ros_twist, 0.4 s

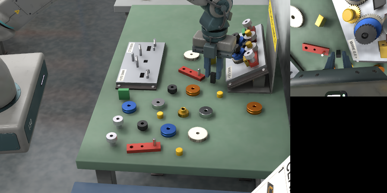R 665 117 32, -1 0 -100, 90 -43 0, 21. Base. Camera 502 -984 790, -3 80 -60, 100 -2 -7

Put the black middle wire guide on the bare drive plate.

twist: {linear: {x: 0.001, y: -0.001, z: -0.011}, angular: {x: 0.00, y: 0.00, z: 0.00}}
gripper: {position: 0.021}
cmd_vel: {linear: {x: 0.000, y: 0.000}, angular: {z: 0.000}}
